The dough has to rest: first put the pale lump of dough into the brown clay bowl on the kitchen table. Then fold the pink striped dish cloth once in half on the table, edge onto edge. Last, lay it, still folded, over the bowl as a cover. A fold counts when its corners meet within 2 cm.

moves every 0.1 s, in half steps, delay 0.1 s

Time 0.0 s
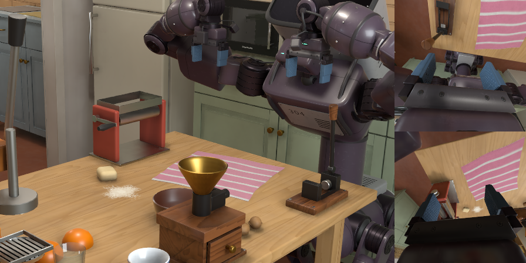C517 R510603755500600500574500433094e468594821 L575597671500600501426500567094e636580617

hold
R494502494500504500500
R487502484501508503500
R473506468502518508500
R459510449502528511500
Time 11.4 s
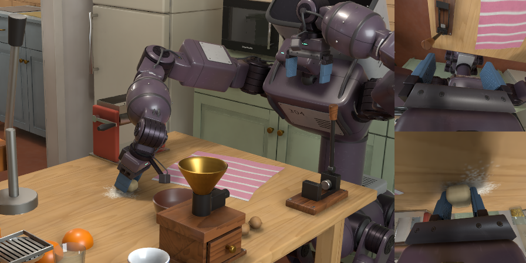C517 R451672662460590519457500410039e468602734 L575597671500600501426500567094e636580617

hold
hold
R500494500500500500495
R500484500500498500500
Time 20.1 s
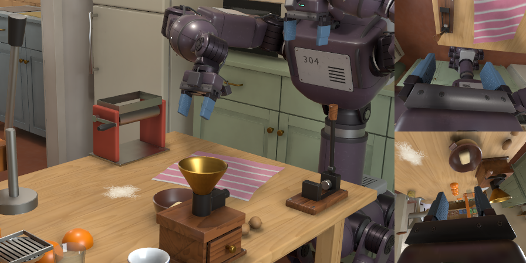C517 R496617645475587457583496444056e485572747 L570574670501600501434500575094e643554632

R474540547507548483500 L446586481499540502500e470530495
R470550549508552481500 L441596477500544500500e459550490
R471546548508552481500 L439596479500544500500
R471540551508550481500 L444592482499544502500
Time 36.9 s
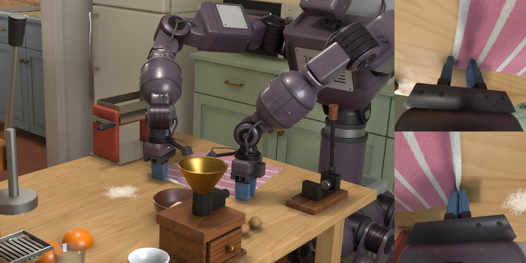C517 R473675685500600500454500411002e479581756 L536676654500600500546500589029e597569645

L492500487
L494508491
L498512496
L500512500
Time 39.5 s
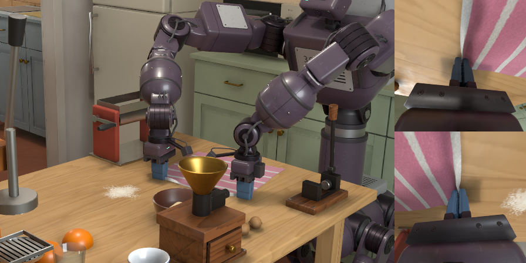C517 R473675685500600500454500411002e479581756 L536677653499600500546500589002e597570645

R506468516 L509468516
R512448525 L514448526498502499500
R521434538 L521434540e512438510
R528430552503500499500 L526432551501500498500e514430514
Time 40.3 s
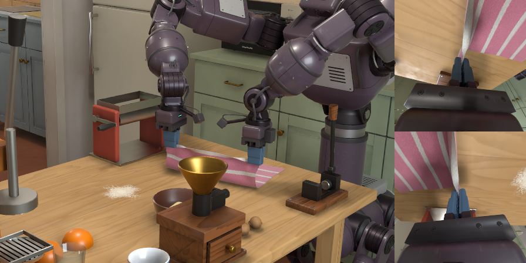C517 R482654701500600500454500411002e475562774 L544655670500600499547501588002e602548649

R550498591 L546498593e477470535
R549514590 L546516590e466478540
R546530583 L542534585e455496540
R541544575 L539546579e455530521
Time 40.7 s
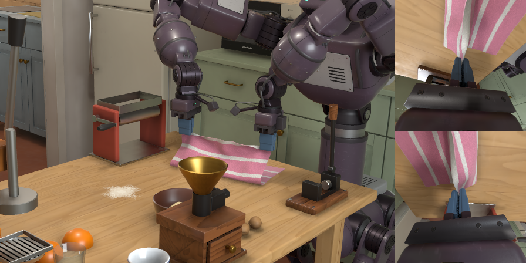C517 R493652720500600500454500411002e474557788 L555653690500600499547500588002e598539657

R535556566 L534556568502500501500e456546512
R531558554 L527558556
R527550547 L523552549
R522542536 L518544538
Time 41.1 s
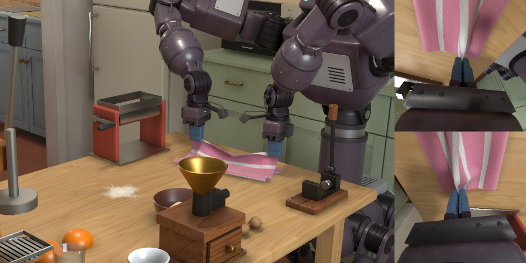C517 R501663734500600501454501411002e472561794 L562664704500600500547500588002e588547662

R513532523e493528510 L513534523
R507522512e494526513 L508522513
R503510507 L503510507
hold
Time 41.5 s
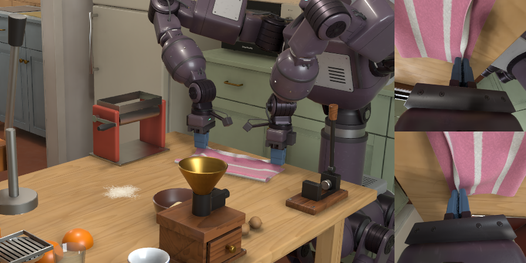C517 R504670740500600501454501411002e471567796 L565671710500600500546500589002e582554664

hold
hold
hold
hold
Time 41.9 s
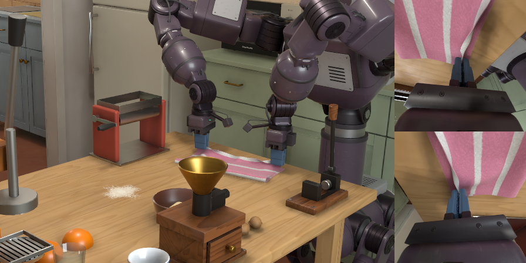C517 R504670740500600501454501411002e471567796 L565672711500600500546500589002e582554664

hold
hold
R502504501 L501504503
R503506502 L501506506
R507508504498500499500 L500510507
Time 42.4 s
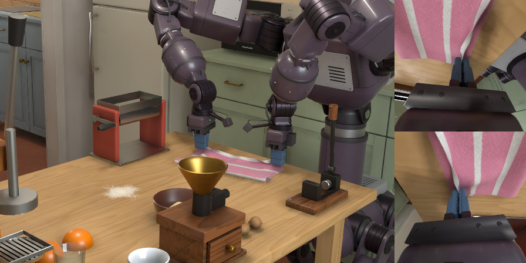C517 R505670740500600501454501411002e471568796 L565672711500600500546500589002e582554664

R507510504 L500510507
R506510506 L502510508499500502500
R505506503499500502525 L501508506499500502525
R503504502
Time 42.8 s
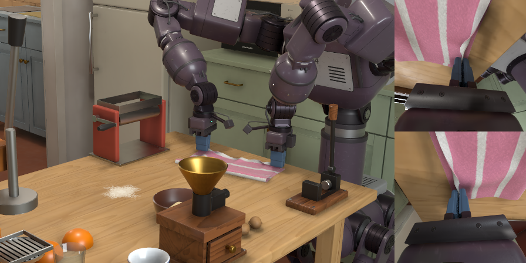C517 R506672741500600500454500411002e471569796 L566674712500600500546500589002e581557665

hold
hold
hold
hold
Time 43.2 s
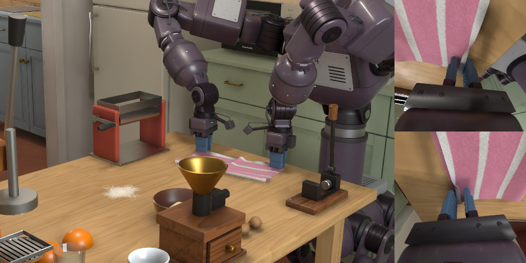C517 R506673741500600500454499411025e471569796 L566674713500600499547501589024e580557665

R500500500500500500505 L502500501500500500505
R500494500 L502494501
R500486500500500500507 L499486502500500500507
R500468500 L499468502
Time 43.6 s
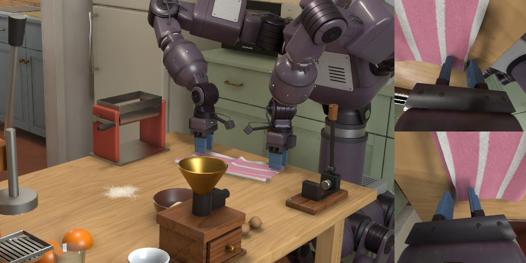C517 R506672741500600500454500411032e471569796 L566674713500600499547501589032e581557665

R500452500500500500503 L500452500500500500503e516452505
R500442500 L500442500e521442504
R499442502e510464525 L502440501e525444502
R499452502 L500452500e523456501
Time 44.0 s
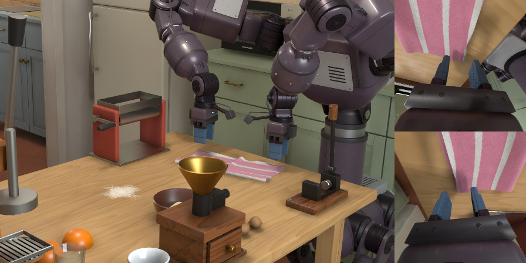C517 R506663741500600499454499411042e472564801 L566664713499600499547501588042e584548666

R500466500 L500466500e517468504
R500484500 L500484500
hold
hold
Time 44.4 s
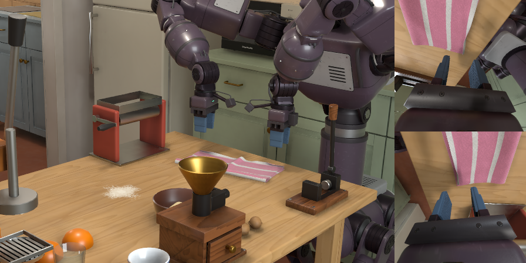C517 R506655742500600499454499411042e473559804 L566657713500600499547501588042e587541666

L500500500
R500500500500502500500
R501502498500508500500 L500502500500492500500
R499504497500516500500 L498504496501484498500
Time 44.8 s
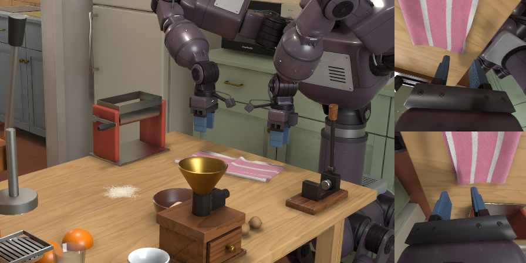C517 R506655742500600499453499412042e473559804 L566657713500600499547501588042e587541666

R496506495500528500500 L497508493502470501500
R496510492500540500500 L496510492502458501500
R497514491500552500500 L497512491502446501500e499512494
R495514489501560498500 L493514488502438501500
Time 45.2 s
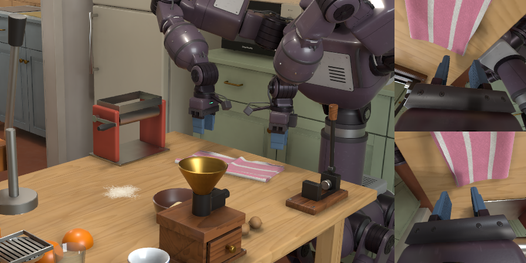C517 R506656741500600499436499423042e473561803 L565658712500600500527500596042e588543664

R495514489501562498500 L493514488499436502500
R493514488502562501500e498508482 L493514488499436502500
R495516489502562501500e497506483 L494516487502436501500e502518487
R495514489500562500500e498510489 L494516487502436501500e502516487
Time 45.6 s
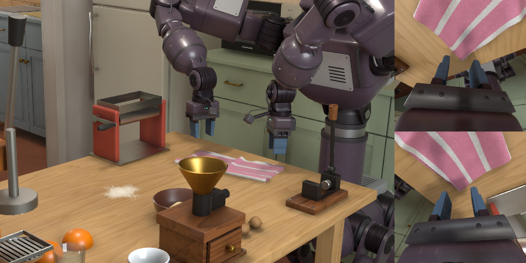C517 R504660738500600500409500459042e472563800 L564661709500600500480500598042e588546662

R495514489500564500500e497512491 L495514489502436501500e503518488
R493514488500562500500e498512489 L495514489501436503500e504518486
R495516489500560500500e498512489 L494516487501436503500e503520488
R496520492500558500500e498514489 L495520489502440501500
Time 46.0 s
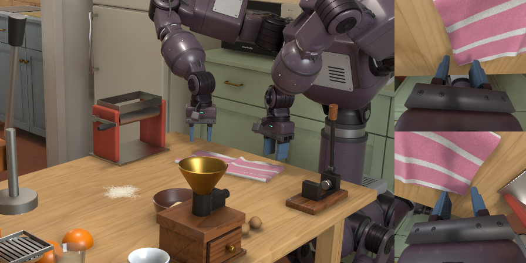C517 R503663736500600500400500505042e471565798 L563664707500600500437500577042e588550659

R496524492500548500500 L496524492500452500500
R497528493500536500500 L497528493500464500500
R498530496500522500500 L498530496500478500500
R499530497500510500500 L498530499500488500500
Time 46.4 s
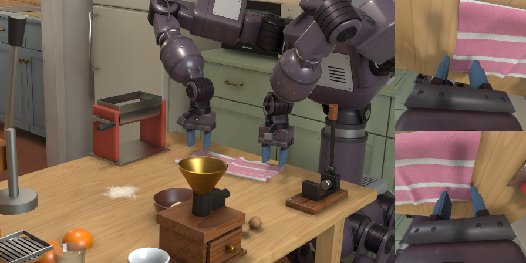C517 R502668734500600500408500540042e471569795 L562670705500600500413500549042e588556657

R500522500 L498522499
R500512500 L500512500
R500504500 L500504500
hold
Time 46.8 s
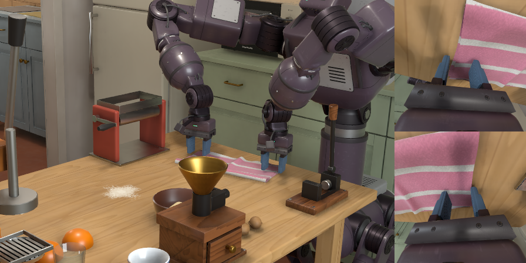C517 R502673734500600500410500544042e470572793 L561674705500600500410500544042e587561656

hold
R497502501 L502502501
R496504499 L501504503
R496508499 L499508504
R496512499 L498510503
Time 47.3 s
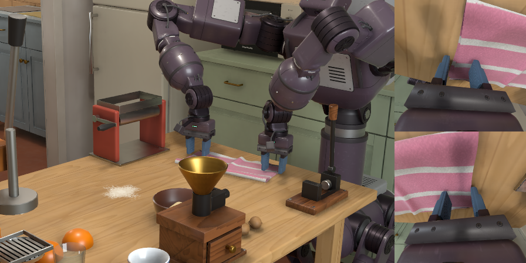C517 R501673734500600500410500544042e470573793 L562675705500600500410500544042e586561657

R497512501 L499510502
R500508500 L500508500
R500504500 L500510500500500500500
Le492502504
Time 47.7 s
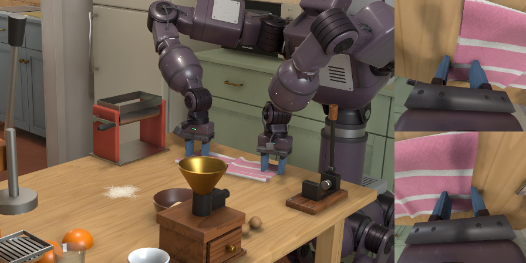C517 R501675734500600500410500544042e470574793 L561676705500600500410500544042e586562657

hold
hold
R498504499498500496500 L501508498502500504500
R497506501496500492500e500496507 L500506500504500508500
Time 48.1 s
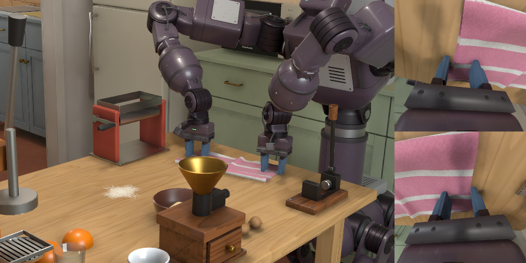C517 R501675734500600500410500544042e470574793 L561676705499600501410499544042e586562657

R497506501497502493500 L500506500501500506500
hold
hold
R497506501501500498493 L500508500499500502491
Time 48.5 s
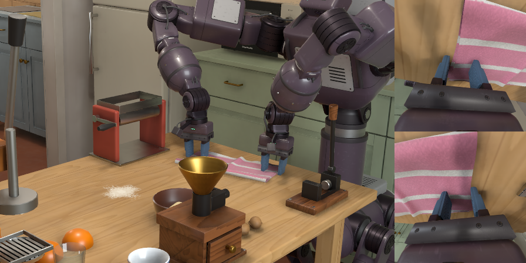C517 R501675734503600497411504545042e470573794 L561676705496600502410495544042e587562656

R501506498 L497506501
R504506498501500498485 L493506503502500501490
R508506496 L491506503
R511506495499498497490 L491504503
